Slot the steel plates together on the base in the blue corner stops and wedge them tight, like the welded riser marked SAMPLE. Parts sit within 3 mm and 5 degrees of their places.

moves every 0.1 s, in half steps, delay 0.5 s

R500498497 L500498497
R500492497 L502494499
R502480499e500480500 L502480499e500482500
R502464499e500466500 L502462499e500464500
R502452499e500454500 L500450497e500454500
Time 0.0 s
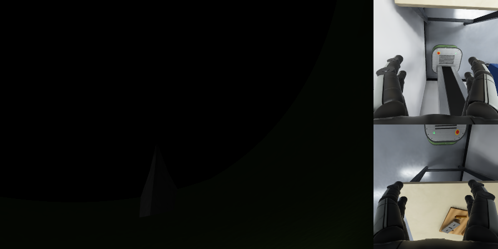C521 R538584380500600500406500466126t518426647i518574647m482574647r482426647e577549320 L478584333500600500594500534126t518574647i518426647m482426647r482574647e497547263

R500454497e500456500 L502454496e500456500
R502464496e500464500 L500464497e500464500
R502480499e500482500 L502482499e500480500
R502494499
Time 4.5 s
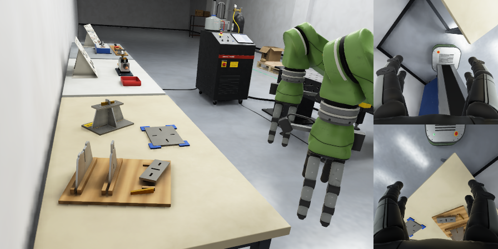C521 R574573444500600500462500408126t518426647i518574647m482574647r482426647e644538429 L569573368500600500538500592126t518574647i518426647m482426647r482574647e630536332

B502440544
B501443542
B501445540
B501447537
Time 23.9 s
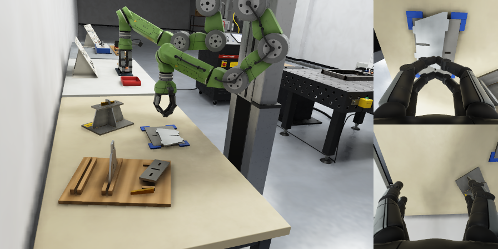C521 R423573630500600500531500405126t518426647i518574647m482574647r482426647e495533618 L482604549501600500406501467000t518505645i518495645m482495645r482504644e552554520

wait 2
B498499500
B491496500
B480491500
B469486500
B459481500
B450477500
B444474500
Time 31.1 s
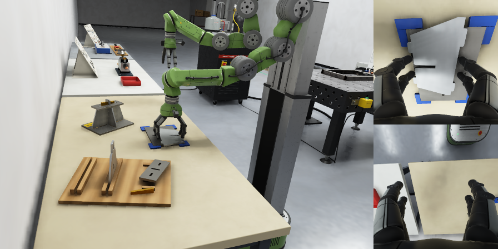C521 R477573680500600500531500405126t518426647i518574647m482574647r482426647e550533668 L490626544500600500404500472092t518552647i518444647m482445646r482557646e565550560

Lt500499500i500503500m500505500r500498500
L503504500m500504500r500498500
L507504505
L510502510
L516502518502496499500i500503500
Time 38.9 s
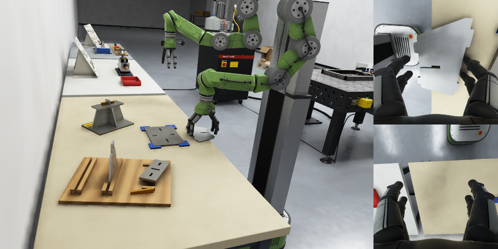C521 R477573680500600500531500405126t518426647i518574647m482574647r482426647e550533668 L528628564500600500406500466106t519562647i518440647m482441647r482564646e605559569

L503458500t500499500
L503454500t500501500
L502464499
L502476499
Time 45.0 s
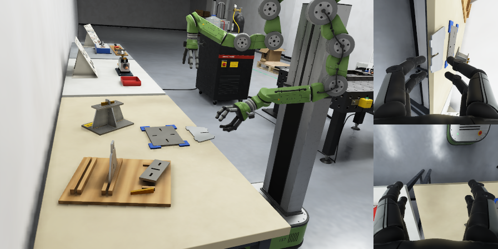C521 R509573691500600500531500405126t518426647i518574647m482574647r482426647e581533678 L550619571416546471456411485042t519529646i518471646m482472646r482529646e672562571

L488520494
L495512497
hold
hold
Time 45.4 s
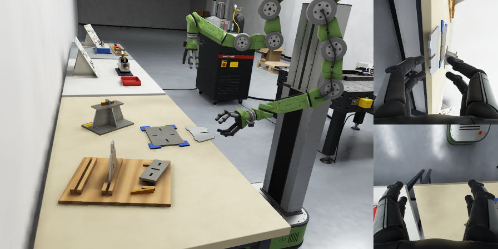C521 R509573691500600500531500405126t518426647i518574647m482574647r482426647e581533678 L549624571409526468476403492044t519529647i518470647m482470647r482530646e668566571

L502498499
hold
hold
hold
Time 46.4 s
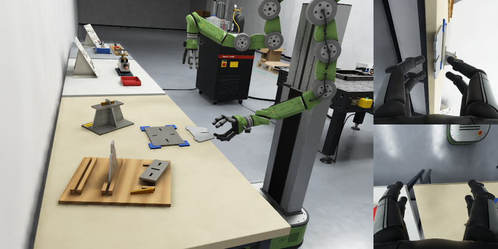C521 R509573691500600500531500405126t518426647i518574647m482574647r482426647e581533678 L546629570408521468480402493044t519529647i518470647m482470647r482530646e662568574

L475504491t500490497i500514496m500514496r500487496
L481504492t500499501i500500501m500500501r500500501
Lt500502501m500497501r500502501
Lm500493503
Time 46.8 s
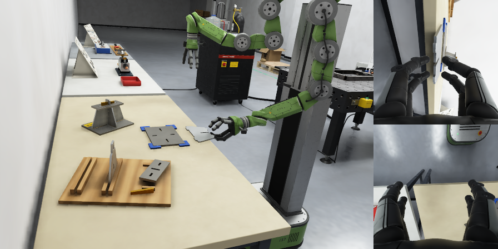C521 R509573691500600500531500405126t518426647i518574647m482574647r482426647e581533678 L540630568408521468480402493022t519519646i518481646m482481646r482519646e658569576

Lm500497501r500502501
Li500499500
Lt500498500i500503500m500503500r500498500
Lt500495500i500506500m500505500r500495500
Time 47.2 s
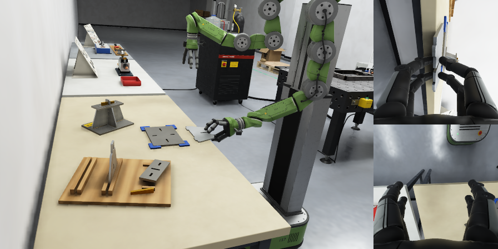C521 R509573691500600500531500405126t518426647i518574647m482574647r482426647e581533678 L535631566408521468480402493008t519513645i518489644m482489644r482512644e653570578

Lm500505500
Lt500495500i500506500m500506500r500495500
Lt500495500i500506500m500506500r500495500
Lt500495500i500506500m500506500r500495500
Lt500495500i500506500m500506500r500495500
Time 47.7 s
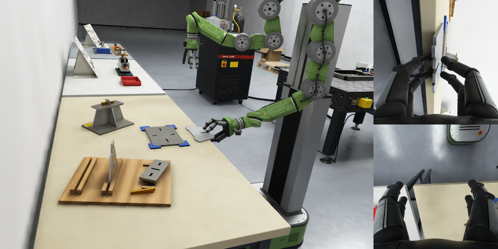C521 R509573691500600500531500405126t518426647i518574647m482574647r482426647e581533678 L534631566408521468480402493019t519517646i518482647m482483647r482518647e653570578

Lt500499500i500503499m500503499r500499500
Lt500490495i500516492m500516492r500486493
Lt500481489i500529482m500528483r500473484
Lt500475484i500536475m500536475r500465477
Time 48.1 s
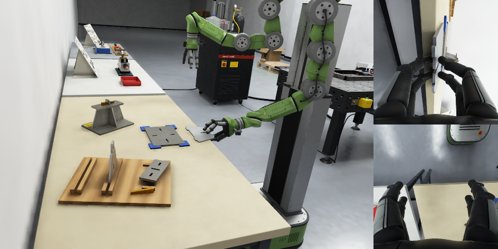C521 R509573691500600500531500405126t518426647i518574647m482574647r482426647e581533678 L534631566408521468480402493006t519511646i518489647m482489647r482512647e653570578

L502496499t500476485m500535476r500467478
L503494500r500468479
L503490500t500477487
L500486500
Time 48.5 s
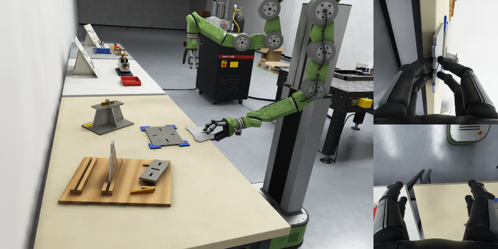C521 R509573691500600500531500405126t518426647i518574647m482574647r482426647e581533678 L534631566408521468480402493002t519509647i518492647m482492647r482509646e653570578

L500484500
L499482498
L498480497502500496500
L498476497504500489500
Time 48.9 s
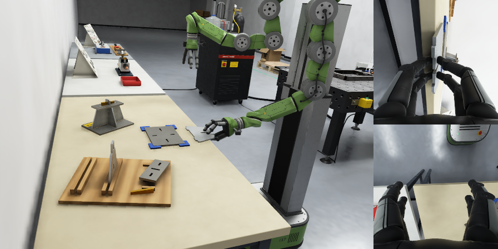C521 R509573691500600500531500405126t518426647i518574647m482574647r482426647e581533678 L534630566408522468480402493000t519507646i518492647m482492647r482508645e653570578

L498472497507500479500
L495468497509500475500
L490466497511500471500
L488466497511500469500
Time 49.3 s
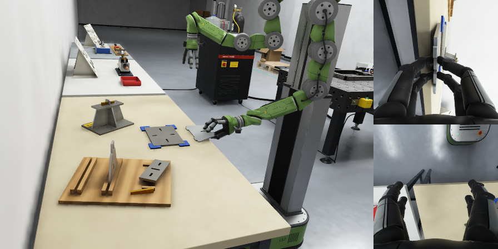C521 R509573691500600500531500405126t518426647i518574647m482574647r482426647e582533678 L534628566408522468479402493000t519508646i518492646m482492646r482508645e654570578

L485466497512500467500
L483468495511500466500
L482470496511502466500
L482472496511502466500
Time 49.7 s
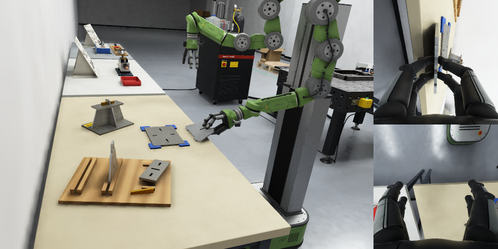C521 R509573691500600500531500405126t518426647i518574647m482574647r482426647e581533678 L533623565413538469464407488000t519508646i518493646m482493646r482508646e657568578

L481474495512502467500
L479474493512500467500t500476485i500534478m500533478
L478476492511500466500
L475478491511500466500
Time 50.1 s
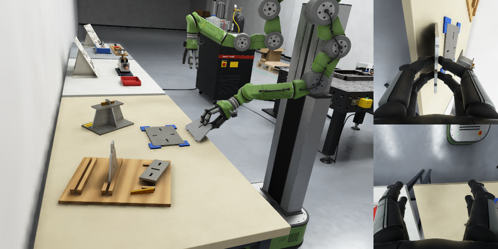C521 R509573691500600500531500405126t518426647i518574647m482574647r482426647e581533678 L530618564425560473443420480000t519508646i518493646m482493646r482508646e653562579

L474480490513500465500
L474480490511500466500
L473482488511500466500
L474484490511500466500
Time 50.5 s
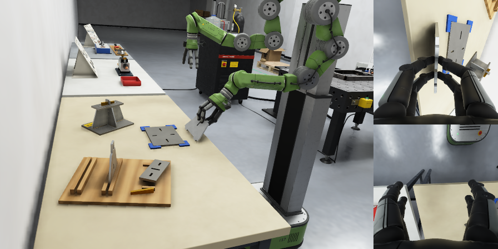C521 R509573691500600500531500405126t518426647i518574647m482574647r482426647e582533678 L526614563442579480426438474000t519508646i518493646m482493646r482508646e641559580

L473488488511500466500
L473490488511500466500
L473492488511498466500
L474492490512498467500
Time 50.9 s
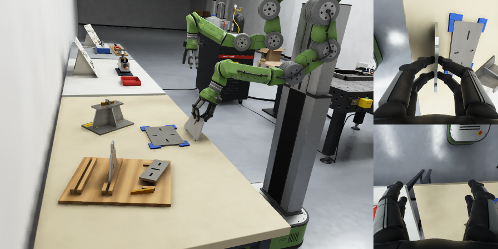C521 R509573691500600500531500405126t518426647i518574647m482574647r482426647e582533678 L521611561463592487413461470000t519508646i518493646m482493646r482508646e623554578

L484490492508500478500
L493488495
L502480499
L504470502
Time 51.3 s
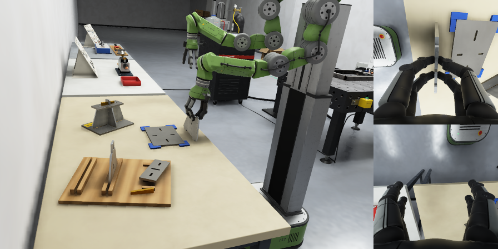C521 R509573691500600500531500405126t518426647i518574647m482574647r482426647e582533678 L515610560487599495406486468000t519508646i518493646m482493646r482508646e602545574

L504462502
L502458499
L500454497
L500458500
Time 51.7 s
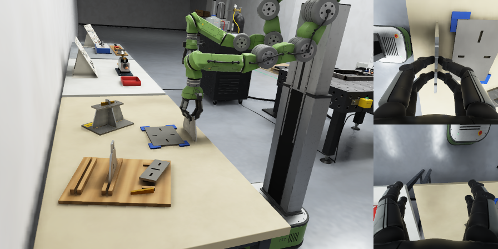C521 R508573691500600500531500405126t518426647i518574647m482574647r482426647e582533678 L512610558501600500405501467000t519508646i518493646m482493646r482508646e588537571

L501466502
L503476500
L504484499
hold
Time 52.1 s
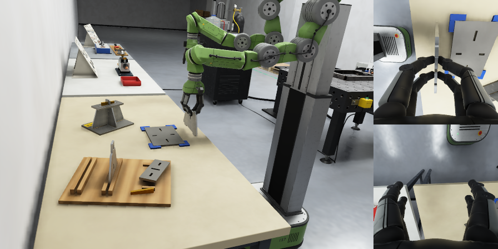C521 R509573691500600500531500405126t518426647i518574647m482574647r482426647e582533678 L513603558500600500406500467000t519508646i518493646m482493646r482508646e589535571

hold
hold
hold
Le492468499
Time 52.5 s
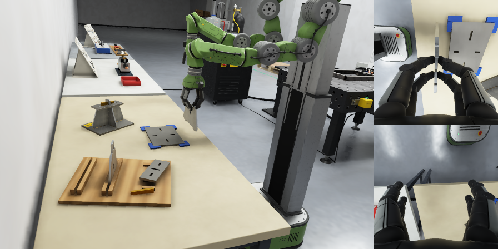C521 R509573691500600500531500405126t518426647i518574647m482574647r482426647e582533678 L512597558500600500406500467000t519508646i518493646m482493646r482508646e589533571

Le492468499
hold
hold
hold
hold
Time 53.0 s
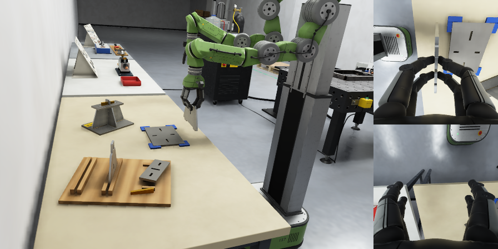C521 R509573691500600500531500405126t518426647i518574647m482574647r482426647e582533678 L512597558500600500406500467000t519508646i518493646m482493646r482508646e589533571

hold
L504494502
hold
hold
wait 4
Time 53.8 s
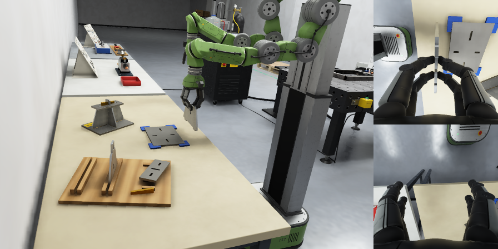C521 R509573691500600500531500405126t518426647i518574647m482574647r482426647e582533678 L512597558500600500406500467000t519508646i518493646m482493646r482508646e589532571

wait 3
L506492501
L507494502
L505494503 B502501500
L505494503 B503501500
L507494505 B504502500
L509496505 B504502500
L511494507 B505502500
L512494506t500475484m500533479 B505502500
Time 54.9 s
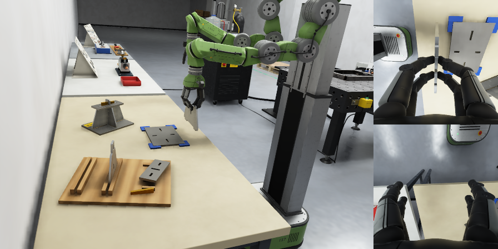C521 R509573691500600500531500405126t518426647i518574647m482574647r482426647e582533678 L513597559500600500406500467000t519508646i518493646m482493646r482508646e589532571

L512494509 B506503500
L513494510 B506503500
L514494512 B507503500
L517494512 B508504500
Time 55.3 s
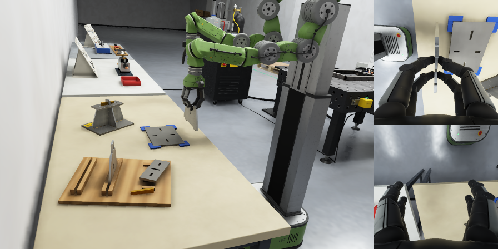C521 R508573690500600500531500405126t518426647i518574647m482574647r482426647e581533677 L512597559500600500406500467000t519508646i518493646m482493646r482508646e589533571

L517494512 B509504500
L517496512 B509504500
L517496515 B509504500
L518494516 B510505500
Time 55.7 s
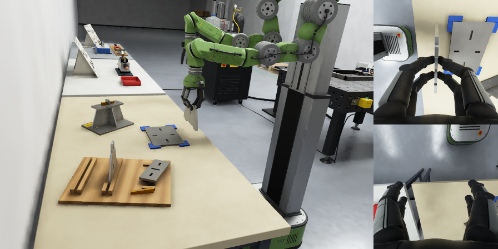C521 R506573688500600500531500405126t518426647i518574647m482574647r482426647e579533676 L512597559500600500405500467000t519508646i518493646m482493646r482508646e589534570

L521494517 B511505500
L521494517 B512505500
L522496518i500533478r500467478 B512505500
L521494517 B512506500
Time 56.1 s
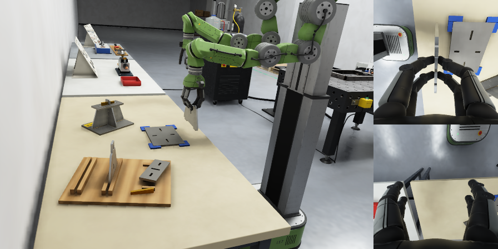C521 R503573685500600500531500405126t518426647i518574647m482574647r482426647e576533673 L512597559500600500406500467000t519508646i518493646m482493646r482508646e590535569

L522494518 B513506500
L525494519 B513506500
L524496521 B514506500
L526496523 B514507500
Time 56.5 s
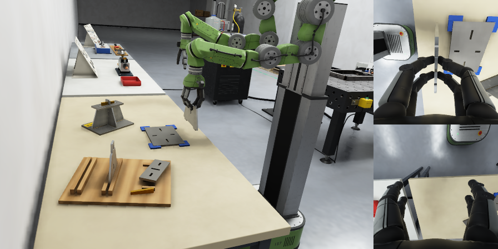C521 R500573682500600500531500405126t518426647i518574647m482574647r482426647e572533670 L513597559500600500406500467000t519508646i518493646m482493646r482508646e590536567

L526494523 B514507500
L526494520 B515507500
L527496522 B515507500
L526496523 B516507500
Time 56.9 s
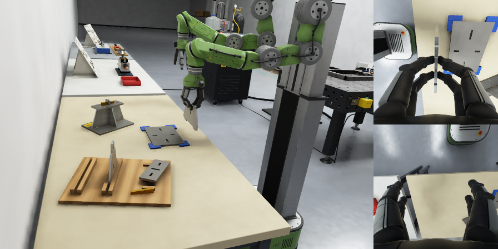C521 R495573678500600500531500405126t518426647i518574647m482574647r482426647e568533666 L512597559500600500406500467000t519508646i518493646m482493646r482508646e590537564

L526496523 B515507500
L527494525 B516507500
L530494525 B516507500
L530496525 B517507500
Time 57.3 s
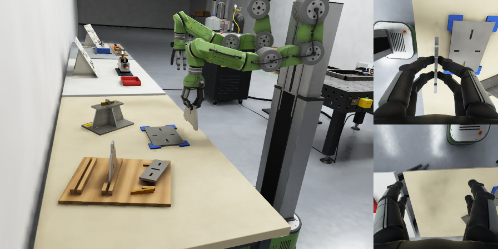C521 R490573674500600500531500405126t518426647i518574647m482574647r482426647e563533661 L512597559500600500406500467000t519508646i518493646m482493646r482508646e590539562

L529496523 B516508500
L529496523 B517508500
L530494525 B517508500
L529494523 B517507500
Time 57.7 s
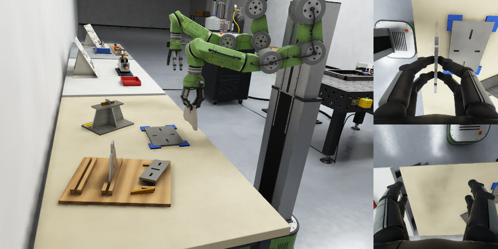C521 R485573669500600500531500405126t518426647i518574647m482574647r482426647e558533657 L512597559500600500406500467000t519508646i518493646m482493646r482508646e590540558

L528496526 B516508499
L528496526 B516508499
L531494527 B517508500
L531494524 B517507501
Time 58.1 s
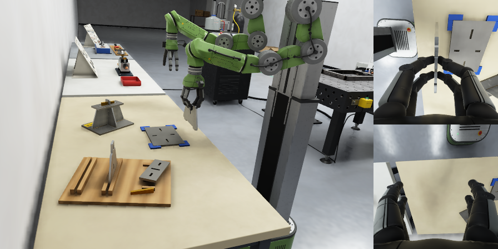C521 R480573664500600500531500405126t518426647i518574647m482574647r482426647e552533651 L512597560500600500405500467000t519508646i518493646m482493646r482508646e589541554

L529496523502502499500 B517507500
L527496525 B516508500
L527496525 B516508500
L529494523 B516507500
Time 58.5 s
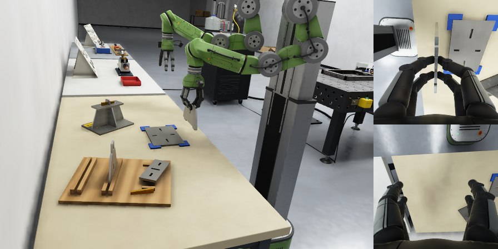C521 R474573659500600500531500405126t518426647i518574647m482574647r482426647e547533646 L512597560500600500405500467000t519508646i518493646m482493646r482508646e588542550

L529494523 B516507500
L527494525 B516507500
L526496523 B516507500
L527496522 B515507500
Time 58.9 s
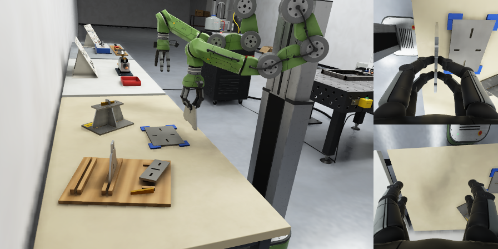C521 R468573654500600500531500405126t518426647i518574647m482574647r482426647e541533641 L512597560500600500405500468000t519508646i518493646m482493646r482508646e587542545

L527496522 B515507500
L526494520 B515507500
L524494521 B514507500
L523496520 B514506500
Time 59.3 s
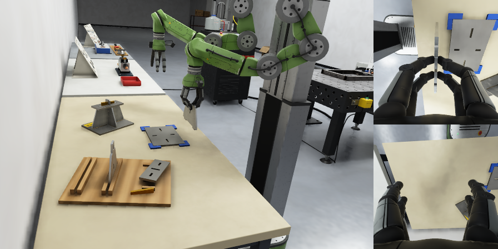C521 R463573649500600500531500405126t518426647i518574647m482574647r482426647e536533636 L512597560500600500405500468000t519508646i518493646m482493646r482508646e586543540

L525496519 B513506500
L523496520 B513506500
L522496518 B512506499
L522494518 B512505499
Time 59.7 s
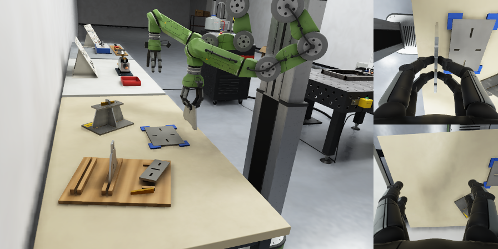C521 R458573644500600500531500405126t518426647i518574647m482574647r482426647e531533632 L512597560500600500405500468000t519508646i518493646m482493646r482508646e584543535

L521494517i500533479 B512505500
L521496517 B511505501
L518496514 B511505500
L518496514 B510505500
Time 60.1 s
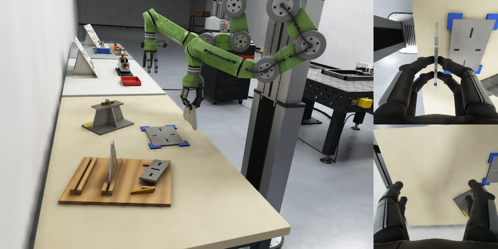C521 R454573640500600500531500405126t518426647i518574647m482574647r482426647e526533627 L512597560500600500405500468000t519508646i518493646m482493646r482508646e582544530

L518494514 B509504500
L517496512 B508504500
L515494513 B508504500
L514496512 B508504500
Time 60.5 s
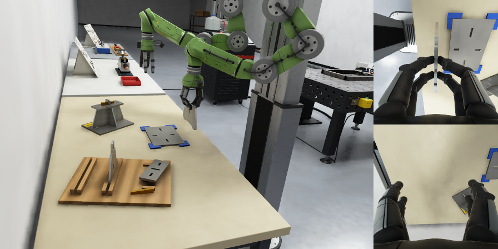C521 R450573636500600500531500405126t518426647i518574647m482574647r482426647e522533624 L511597560500600500405500468000t519508646i518492646m482493646r482508646e580544526

L512496509 B507503500
L511496507 B506502500
L512494509 B505502500
L512494509 B505502500
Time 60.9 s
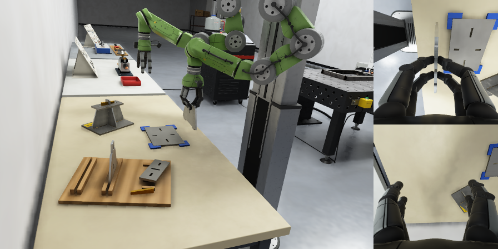C521 R446573633500600500531500405126t518426647i518574647m482574647r482426647e519533621 L511597560500600500405500468000t519508646i518492646m482493646r482508646e578544522

L511494507 B504502500
L507494505 B504502500
L505496503
B502501500
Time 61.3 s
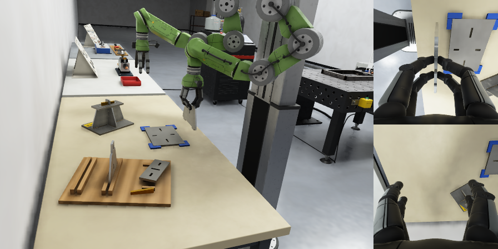C521 R444573631500600500531500405126t518426647i518574647m482574647r482426647e517533619 L511597560500600500405500468000t519508646i518492646m482493646r482508646e576545520

L506496501
hold
hold
hold
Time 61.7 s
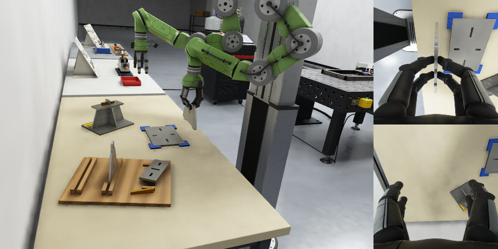C521 R443573630500600500531500405126t518426647i518574647m482574647r482426647e515533617 L511597560500600500405500468000t519508646i518492646m482493646r482508646e575545518

hold
hold
L487494493
L469494483
